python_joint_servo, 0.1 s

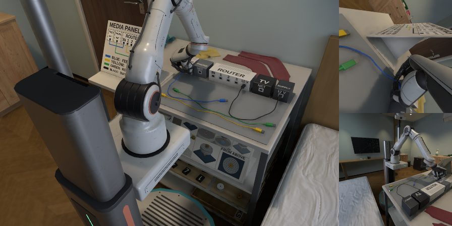R joints -10 40 103 -89 -41 35, 666 236 30, 38 3 -93, 1 100 4, 0, tips 24 55 154, 26 76 156, 10 64 89, -14 60 80, -31 60 72. Torso joints 545. Base. Camera -374 -469 797, 59 48 -65, 58 -81 -8
arm.servo_j([-0.175, 0.698, 1.802, -1.556, -0.709, 0.612])
arm.gripper.move(0.000)
arm.move_thumb(0.024, 0.055, 0.154)
arm.move_index(0.026, 0.076, 0.156)
arm.move_middle(0.010, 0.064, 0.089)
arm.move_ring(-0.014, 0.060, 0.080)
arm.move_little(-0.031, 0.060, 0.072)
torso.move(0.545)
base.move(0.000, 0.000, 0.000)

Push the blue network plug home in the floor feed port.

arm.servo_j([-0.175, 0.697, 1.805, -1.555, -0.709, 0.610])
arm.move_thumb(0.026, 0.066, 0.147)
arm.move_index(0.028, 0.065, 0.149)
arm.move_middle(0.009, 0.063, 0.093)
arm.move_little(-0.031, 0.059, 0.074)
